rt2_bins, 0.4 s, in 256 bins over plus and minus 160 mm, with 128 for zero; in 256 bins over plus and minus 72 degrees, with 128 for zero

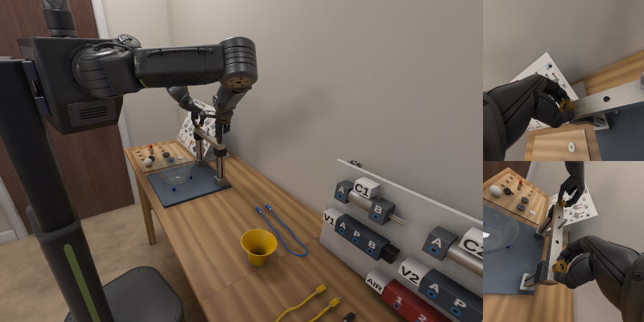R 489 -130 225, -1 -1 -100, 61 79 -1, 16, tips 11 26 104, 21 55 105, 6 54 104, -8 34 51, -18 33 46. L 544 96 225, 0 0 -100, -99 -13 0, 17, tips 14 -25 104, 20 -55 105, 5 -54 105, -8 -34 51, -17 -33 46. Base. Camera -139 -853 590, 65 62 -44, 69 -72 2

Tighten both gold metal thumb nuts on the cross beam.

0 129 128 128 128 128 65 249 128 121 133 128 132 130 128 131 130 128 128 126 128 129 127 127 128 128 128 129 65 249 126 133 132 129 125 129 128 125 129 128 128 126 128 127 126 128 128 128
